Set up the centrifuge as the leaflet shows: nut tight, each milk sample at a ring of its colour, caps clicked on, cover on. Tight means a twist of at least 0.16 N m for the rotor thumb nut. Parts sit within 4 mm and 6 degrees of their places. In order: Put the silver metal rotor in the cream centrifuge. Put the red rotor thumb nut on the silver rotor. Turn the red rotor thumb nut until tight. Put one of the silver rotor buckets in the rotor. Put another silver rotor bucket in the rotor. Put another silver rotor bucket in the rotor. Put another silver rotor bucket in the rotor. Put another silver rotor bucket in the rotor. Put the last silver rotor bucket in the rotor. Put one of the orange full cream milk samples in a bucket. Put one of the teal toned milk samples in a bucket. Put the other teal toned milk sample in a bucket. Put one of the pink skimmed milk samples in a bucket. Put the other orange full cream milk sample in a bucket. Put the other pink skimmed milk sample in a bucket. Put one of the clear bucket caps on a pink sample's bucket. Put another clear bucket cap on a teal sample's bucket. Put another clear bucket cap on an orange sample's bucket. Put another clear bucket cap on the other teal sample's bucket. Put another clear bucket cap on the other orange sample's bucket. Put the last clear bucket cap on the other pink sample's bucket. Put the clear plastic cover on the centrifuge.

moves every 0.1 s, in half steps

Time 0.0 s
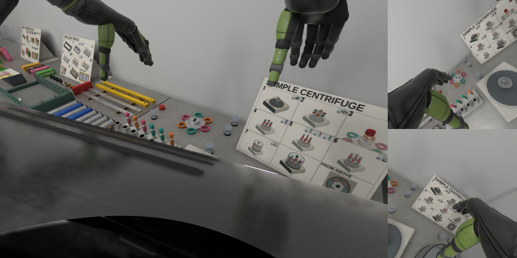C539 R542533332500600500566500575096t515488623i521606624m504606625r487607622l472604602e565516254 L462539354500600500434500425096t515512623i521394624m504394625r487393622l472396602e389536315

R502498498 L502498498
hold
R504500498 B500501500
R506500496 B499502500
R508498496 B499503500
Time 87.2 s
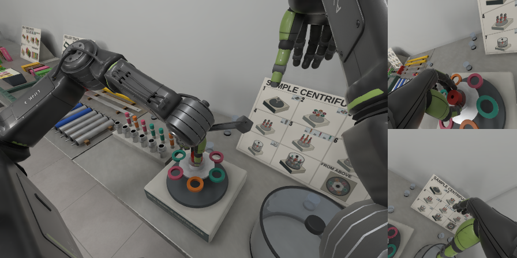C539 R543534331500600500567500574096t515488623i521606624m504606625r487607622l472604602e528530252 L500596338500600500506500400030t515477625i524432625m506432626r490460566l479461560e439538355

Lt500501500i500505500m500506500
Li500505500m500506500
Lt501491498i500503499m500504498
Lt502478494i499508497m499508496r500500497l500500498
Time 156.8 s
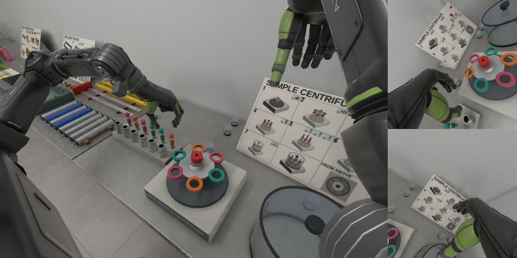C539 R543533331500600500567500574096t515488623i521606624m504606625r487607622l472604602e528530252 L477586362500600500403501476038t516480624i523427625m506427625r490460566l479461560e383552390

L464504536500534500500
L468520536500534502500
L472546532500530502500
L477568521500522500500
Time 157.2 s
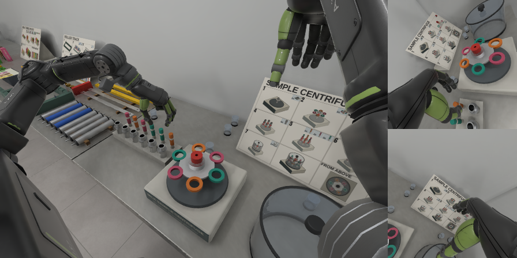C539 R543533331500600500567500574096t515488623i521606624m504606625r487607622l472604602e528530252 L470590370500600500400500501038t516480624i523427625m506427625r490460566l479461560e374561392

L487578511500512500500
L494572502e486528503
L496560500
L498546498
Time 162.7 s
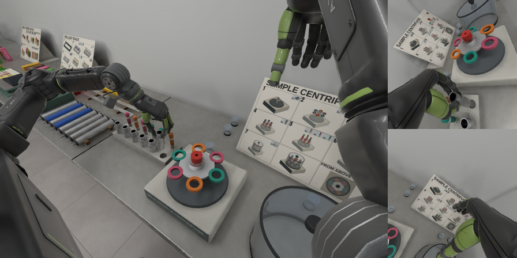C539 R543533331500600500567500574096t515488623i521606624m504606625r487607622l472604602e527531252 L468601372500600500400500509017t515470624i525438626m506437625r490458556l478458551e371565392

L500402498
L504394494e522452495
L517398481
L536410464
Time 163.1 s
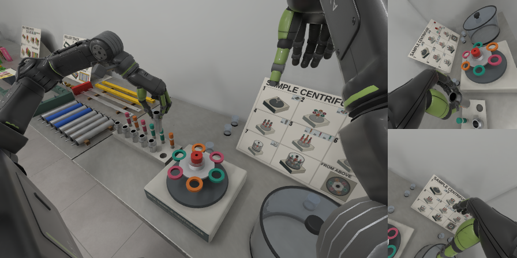C539 R543533331500600500567500574096t515488623i521606624m504606625r487607622l472604602e528530252 L469580371500600500400500509016t515469624i525439626m505437625r490457556l478458551e376556391

L555436444
L568460430e581456483
L573482425
L573492425
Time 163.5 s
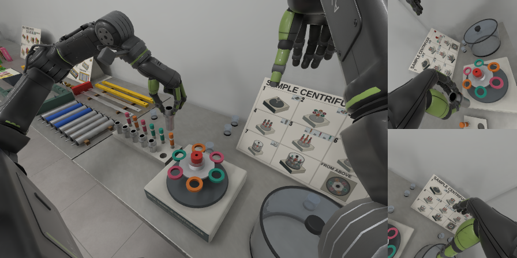C539 R543534331500600500567500574096t515488623i521606624m504606625r487607622l472604602e528530252 L483571358499600500400499509016t515469624i525439626m505437625r490457556l478458551e393547388

L573496425e584472471
L573498425i497512495m501507497
L575498425
L575500425e583482451
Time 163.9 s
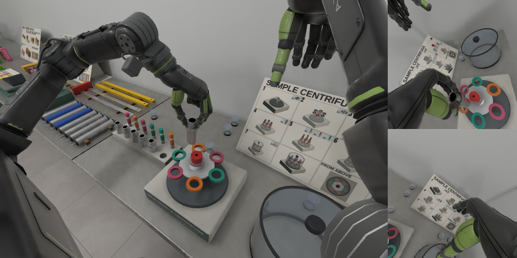C539 R543534331500600500567500574096t515488623i521606624m504606625r487607622l472604602e528530251 L500570342499600500400499509016t515470624i524439625m506437625r490457556l478458551e411542380

L572506429
L564518438
L543532457
L517546481
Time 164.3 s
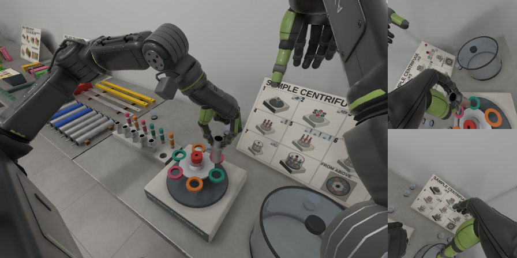C539 R543534331500600500567500574096t515488623i521606624m504606625r487607622l472604602e528530252 L514575329499600500400499509016t515470624i524439625m506437625r490457556l478458551e426541371

L500546496
L494538498e499512508
L494520498
L496506498
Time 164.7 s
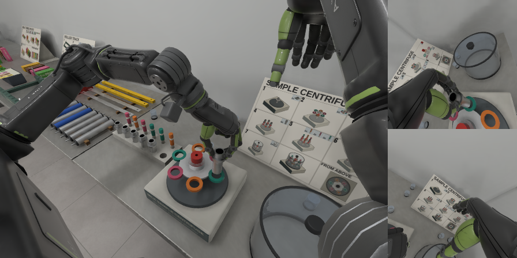C539 R543534331500600500567500574096t515488623i521606624m504606625r487607622l472604602e528530252 L514583328500600500400500509016t515470624i524439625m506437625r490457556l478458551e426543372

hold
hold
hold
hold
L496498500
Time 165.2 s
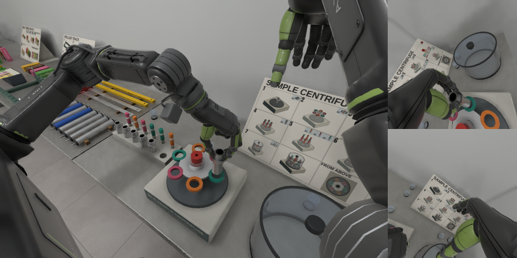C539 R543534331500600500567500574096t515488623i521606624m504606625r487607622l472604602e528530252 L514583328500600500400500509016t515470624i524439625m506437625r490457556l478458551e426544372

hold
L496498500
L494498502
hold
hold
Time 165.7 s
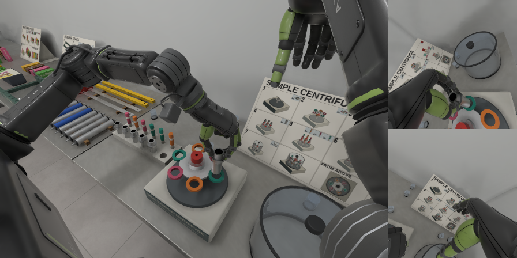C539 R543534331500600500567500574096t515488623i521606624m504606625r487607622l472604602e528530252 L514583328500600500400500509016t515470624i524439625m506437625r490457556l478458551e426544373

L498498498
hold
L496500498500500498500
L494500500500500496500
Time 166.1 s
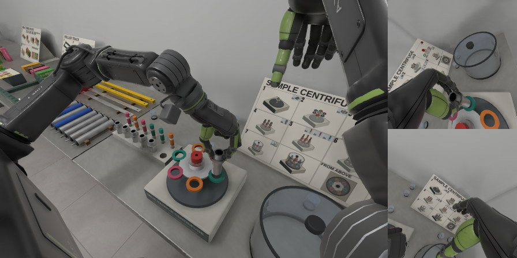C539 R543534331500600500567500574096t515488623i521606624m504606625r487607622l472604602e528530252 L514584328501600500400501509016t515470624i524439625m506437625r490457556l478458551e426544373

L494502500500500496500
L496502500500500496500
L496504498500500496500
L496504500500500496500
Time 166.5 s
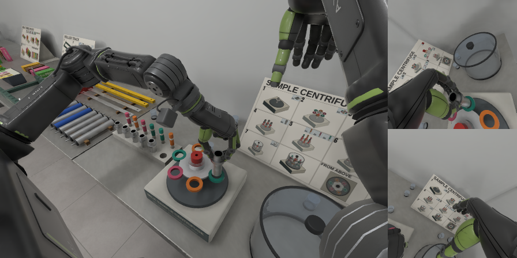C539 R543534331500600500567500574096t515488623i521606624m504606625r487607622l472604602e528530252 L513585328503600500400503509016t515470624i524439625m506437625r490457556l478458551e425545374

L496506500
L496506500
hold
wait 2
L498500500
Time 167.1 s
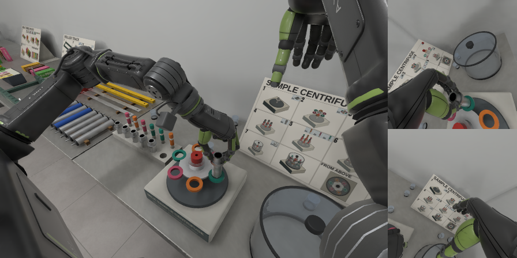C539 R543534331500600500567500574096t515488623i521606624m504606625r487607622l472604602e528530252 L513586328504600500400504509016t515470624i524439625m506437625r490457556l478458551e424545375

L496504500
L496508498
L498508500
L498506500
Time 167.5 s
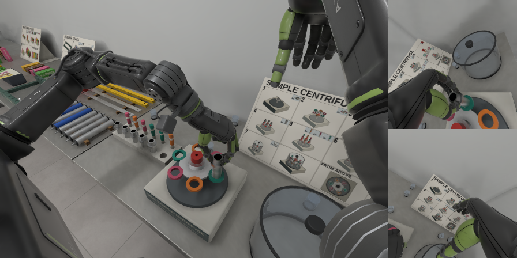C539 R543534331500600500567500574096t515488623i521606624m504606625r487607622l472604602e528530252 L513588328504600500400504509016t515470624i524439625m506437625r490457556l478458551e424546375

L498506498
hold
hold
hold
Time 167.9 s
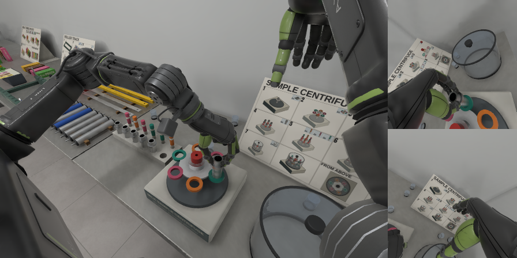C539 R543534331500600500567500574096t515488623i521606624m504606625r487607622l472604602e528530252 L513589328504600500400504509016t515470624i524439625m506437625r490457556l478458551e425547375

L496504500
L496512500
L496520500
L498522500
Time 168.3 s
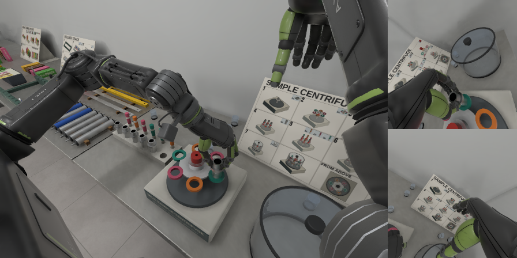C539 R543534331500600500567500574096t515488623i521606624m504606625r487607622l472604602e528530252 L513592328504600500400504509016t515470624i524439625m506437625r490457556l478458551e425548375

L498524500
L496522500
L496518500e498504502
L496514500
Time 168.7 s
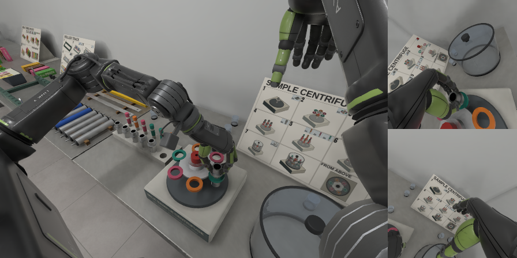C539 R543534331500600500567500574096t515488623i521606624m504606625r487607622l472604602e528530252 L513597328504600500400504509016t515470624i524439625m506437625r490457556l478458551e425550376

L496510500
L498506500
L498506500
L498506500
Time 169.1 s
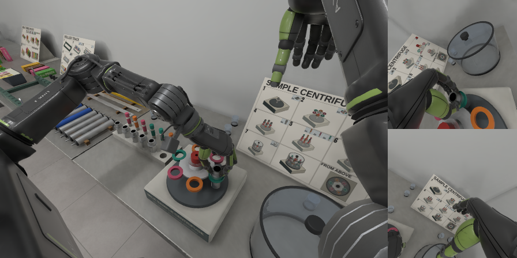C539 R543534331500600500567500574096t515488623i521606624m504606625r487607622l472604602e528530252 L513599328504600500400504509016t515470624i524439625m506437625r490457556l478458551e425551376

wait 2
Lt502486496i498510497m500505498
Lt501495499i499503499m500502499
L496500498t500501500i500499500m500499500
Lt500503500i500497500m500497500
Lt500505500i500495500m500495500
Lt500509500i500490500m500491500r500501502l500501501
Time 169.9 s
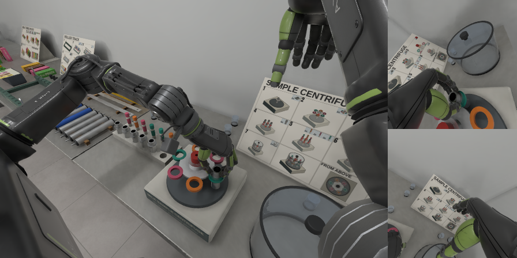C539 R543534331500600500567500574096t515488623i521606624m504606625r487607622l472604602e528531252 L513600328504600500400504509023t515473624i525436625m506434625r490457556l478458551e425551376

Li499490500m500491500r500502506l501502505
L498498500t500503500i499494500r500501504l500501504
Li499499500m500499500r500501503l500501503
Lm500502500r500500502l500500502
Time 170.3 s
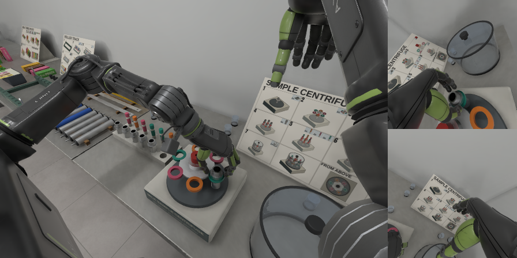C539 R543534331500600500567500574096t515488623i521606624m504606625r487607622l472604602e528531252 L513600328504600500400504509037t515479624i524427625m506426625r490459561l478460555e425551376

L496494500
L498484500r500500502l500500502
L498470500r500500502l500500502
L496454498
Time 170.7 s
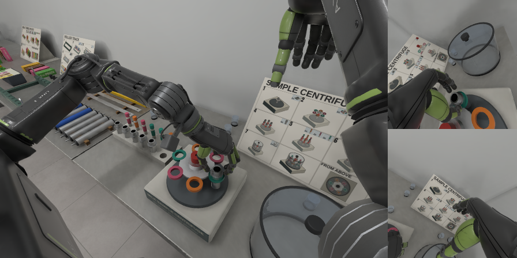C539 R543534331500600500567500574096t515488623i521606624m504606625r487607622l472604602e528531252 L513597328504600500400504509035t515478624i523428625m506428625r490459563l478460558e425550376

L490444503r500501503l501501502
L469450522
L447462543e446486529
L432478560
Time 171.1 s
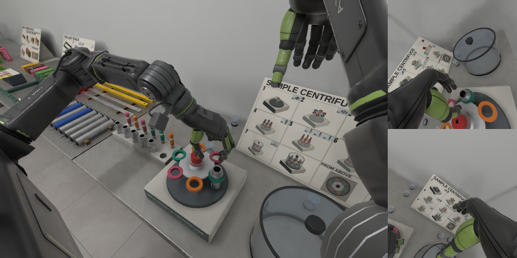C539 R543534331500600500567500574096t515488623i521606624m504606625r487607622l472604602e528530252 L509588331504600500400504509035t515478624i523428625m506428625r490460566l479461560e418546379

L426490569500500502500
L422500571
L422498569e412516532
L422500569500500504500
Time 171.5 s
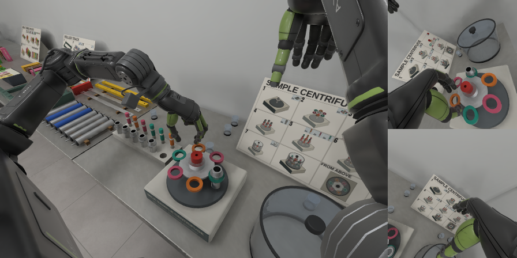C539 R543534331500600500567500574096t515488623i521606624m504606625r487607622l472604602e528530251 L492586347504600500400504509035t515478624i523428625m506428625r490460566l479461560e400549387

L422500569
L424500569
L422500571
L422500571500500504500e412524504
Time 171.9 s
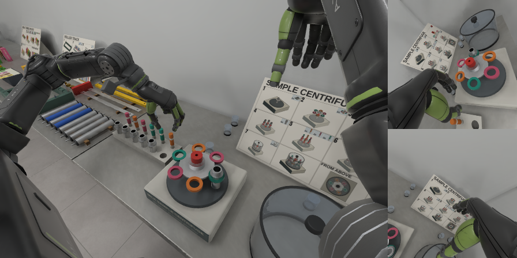C539 R543533331500600500567500574096t515488623i521606624m504606625r487607622l472604602e528530252 L475587363502600500400502509035t515478624i523428625m506428625r490460566l479461560e381555391

L422504569
L426516567
L436534560
L456560541500502502500e449532493
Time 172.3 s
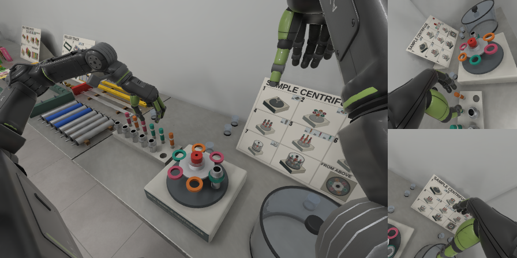C539 R543533331500600500567500574096t515488623i521606624m504606625r487607622l472604602e528531252 L460591377501600500400501508035t515478624i523428625m506428625r490460566l479461560e363562390

L477578519
L492580504500500502500
L500572498
L500558498
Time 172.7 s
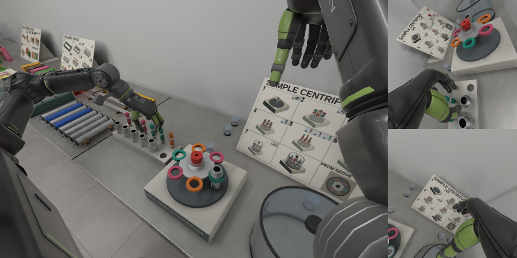C539 R543533331500600500567500574096t515488623i521606624m504606625r487607622l472604602e528531252 L457608380500600500400500509035t515478624i523428625m506428625r490460566l479461560e359569390

L500544498
L500534496
L500528496
L500524498
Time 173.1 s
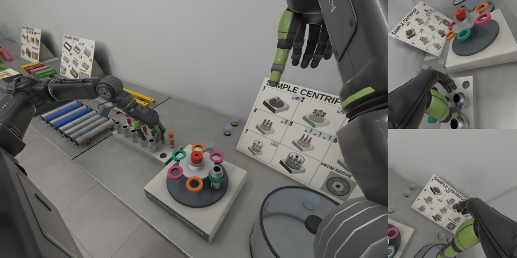C539 R543533331500600500567500574096t515488623i521606624m504606625r487607622l472604602e528531252 L457616380500600500400500509035t515478624i523428625m506428625r490460566l479461560e358572390

L498520498
L498510498
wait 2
L500498498
hold
L502498498
